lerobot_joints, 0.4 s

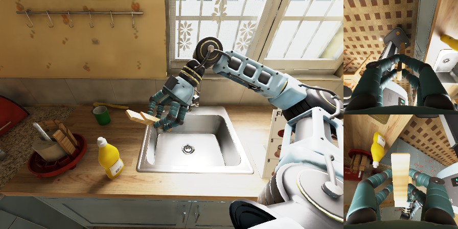R joints 87 78 -64 119 -47 78 44, 383 -174 1239, 0 70 -71, -100 -1 -1, 25, tips 19 -21 130, 19 21 130, -19 20 130, -19 -21 130. L joints 137 66 -106 124 -48 100 22, 313 208 1236, -15 -14 -98, 78 -62 -3, 0, tips 19 2 130, 19 -7 130, -19 -12 131, -19 7 130. Torso joints 792. Base. Head -34 40. Camera 123 -47 1502, 64 -43 -64, -56 -83 0
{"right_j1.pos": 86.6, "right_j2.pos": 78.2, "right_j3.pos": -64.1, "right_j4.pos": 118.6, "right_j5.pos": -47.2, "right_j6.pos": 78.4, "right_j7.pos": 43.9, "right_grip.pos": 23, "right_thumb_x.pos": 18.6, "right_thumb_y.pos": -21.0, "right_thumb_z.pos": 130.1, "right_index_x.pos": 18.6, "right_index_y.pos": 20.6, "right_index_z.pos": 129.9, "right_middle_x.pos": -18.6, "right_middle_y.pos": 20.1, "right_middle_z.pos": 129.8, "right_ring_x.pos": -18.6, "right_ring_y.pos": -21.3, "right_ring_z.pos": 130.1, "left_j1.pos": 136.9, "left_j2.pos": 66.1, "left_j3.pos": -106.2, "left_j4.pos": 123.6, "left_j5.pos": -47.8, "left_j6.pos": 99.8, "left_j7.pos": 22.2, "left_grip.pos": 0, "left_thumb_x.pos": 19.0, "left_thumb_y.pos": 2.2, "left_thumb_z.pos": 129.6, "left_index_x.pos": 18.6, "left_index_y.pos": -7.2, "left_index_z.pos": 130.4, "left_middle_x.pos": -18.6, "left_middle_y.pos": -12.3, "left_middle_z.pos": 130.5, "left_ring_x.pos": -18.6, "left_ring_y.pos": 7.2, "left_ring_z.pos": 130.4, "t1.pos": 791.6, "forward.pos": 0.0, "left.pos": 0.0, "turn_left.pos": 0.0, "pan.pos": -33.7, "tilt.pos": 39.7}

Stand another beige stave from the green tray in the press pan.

{"right_j1.pos": 86.6, "right_j2.pos": 78.3, "right_j3.pos": -64.1, "right_j4.pos": 118.6, "right_j5.pos": -47.1, "right_j6.pos": 78.4, "right_j7.pos": 43.9, "right_grip.pos": 9, "right_thumb_x.pos": 18.6, "right_thumb_y.pos": -0.5, "right_thumb_z.pos": 122.7, "right_index_x.pos": 18.6, "right_index_y.pos": -14.0, "right_index_z.pos": 111.9, "right_middle_x.pos": -18.6, "right_middle_y.pos": -13.7, "right_middle_z.pos": 110.9, "right_ring_x.pos": -18.6, "right_ring_y.pos": 13.7, "right_ring_z.pos": 111.1, "left_j1.pos": 136.9, "left_j2.pos": 66.0, "left_j3.pos": -106.1, "left_j4.pos": 123.6, "left_j5.pos": -47.7, "left_j6.pos": 99.8, "left_j7.pos": 22.2, "left_grip.pos": 0, "left_thumb_x.pos": 18.8, "left_thumb_y.pos": -19.0, "left_thumb_z.pos": 115.1, "left_index_x.pos": 18.6, "left_index_y.pos": 25.0, "left_index_z.pos": 107.0, "left_middle_x.pos": -18.6, "left_middle_y.pos": 22.0, "left_middle_z.pos": 107.8, "left_ring_x.pos": -18.6, "left_ring_y.pos": -25.5, "left_ring_z.pos": 106.4, "t1.pos": 791.6, "forward.pos": 10.0, "left.pos": 13.0, "turn_left.pos": -0.1, "pan.pos": -33.7, "tilt.pos": 39.7}
